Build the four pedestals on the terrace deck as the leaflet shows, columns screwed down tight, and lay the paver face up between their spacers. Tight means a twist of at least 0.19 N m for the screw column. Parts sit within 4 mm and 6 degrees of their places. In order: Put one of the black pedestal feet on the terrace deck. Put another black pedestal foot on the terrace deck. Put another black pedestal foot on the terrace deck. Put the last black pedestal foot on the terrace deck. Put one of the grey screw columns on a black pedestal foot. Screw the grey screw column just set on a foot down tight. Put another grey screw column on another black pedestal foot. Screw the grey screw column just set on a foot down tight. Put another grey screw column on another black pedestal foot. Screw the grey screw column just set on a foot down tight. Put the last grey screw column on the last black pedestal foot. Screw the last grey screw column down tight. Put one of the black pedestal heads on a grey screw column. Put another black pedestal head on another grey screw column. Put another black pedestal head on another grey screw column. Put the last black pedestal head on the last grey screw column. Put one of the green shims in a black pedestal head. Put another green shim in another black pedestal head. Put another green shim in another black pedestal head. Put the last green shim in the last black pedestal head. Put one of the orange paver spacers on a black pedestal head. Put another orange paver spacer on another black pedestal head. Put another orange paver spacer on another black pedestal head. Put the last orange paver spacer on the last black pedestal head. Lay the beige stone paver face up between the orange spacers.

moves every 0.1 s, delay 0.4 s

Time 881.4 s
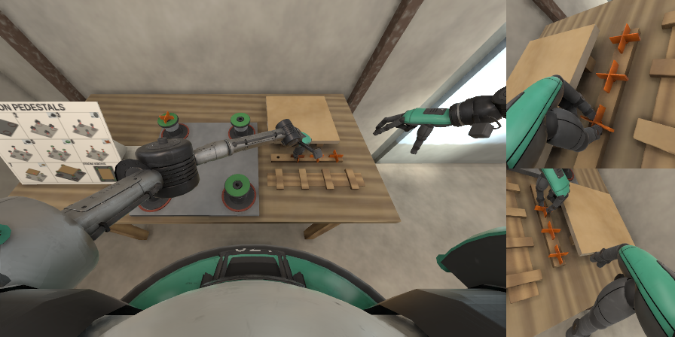C558 R615603346500600500430500572096t515488623i524606624m506606626r490540566l479539559e624542249 L545639358500600500429500429001t515466624i516444626m507456564r490459557l479459552e459566298 E500555

L499495500
L499495500
L500496500
hold
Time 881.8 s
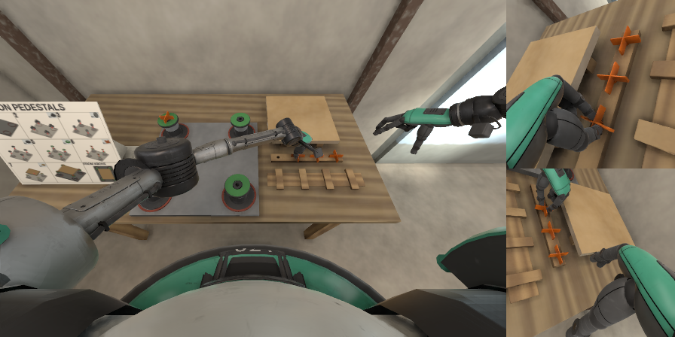C558 R615603346500600500430500572096t515488623i524606624m506606626r490540566l479539559e624542249 L545637358500600500429500429001t515466624i516444626m507455563r490458556l478458551e458566299 E500555

hold
hold
L500497499
L500494499
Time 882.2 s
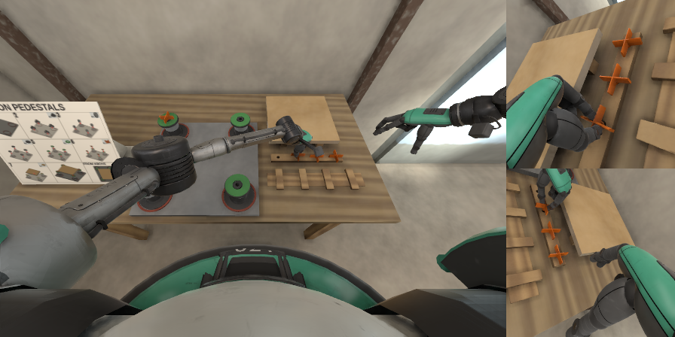C558 R615603346500600500430500572096t515488623i524606624m506606626r490540566l479539559e624542249 L545636358500600500429500429001t515466624i516444626m507455563r490458556l478458551e457565299 E500555

L500488500e495493505
L500481500500501500500
L500474500
L500469500
L500463500
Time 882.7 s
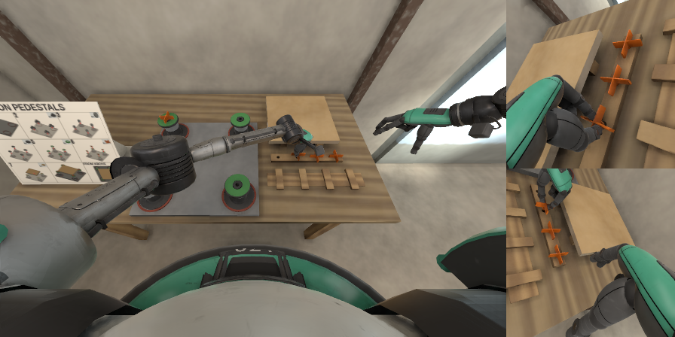C558 R615603346500600500430500572096t515488623i524606624m506606626r490540566l479539559e624542249 L545634358500600500429500429001t515466624i516444626m507455563r490458556l478458551e457565300 E500555

L499462500
L495465499
L489471497e484488507
L480480494t502489497r500499500
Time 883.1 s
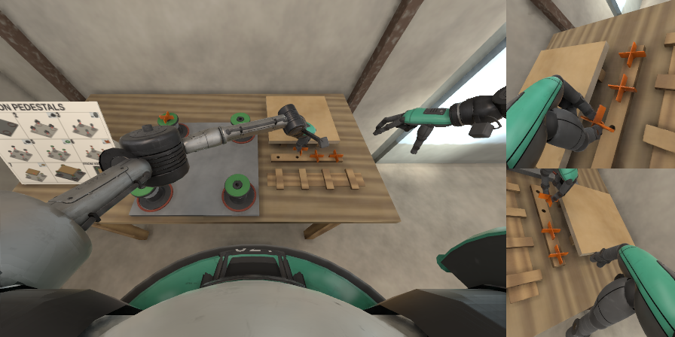C558 R615603346500600500430500572096t515488623i524606624m506606626r490540566l479539559e624542249 L546624358500600500429500430001t515466624i516445626m507455563r490458556l478458551e454561303 E500555

L473487491
L467494489
L463498487
L461500487
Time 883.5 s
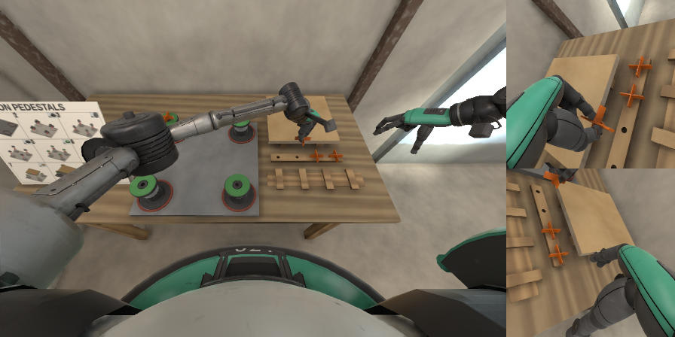C558 R615603346500600500430500572096t515488623i524606624m506606626r490540566l479539559e624542249 L543609358500600500429500430001t515466624i516445626m507455563r490458556l478458551e448556306 E500555

L461499488e461498492
L462500488
L462500488
L463501488
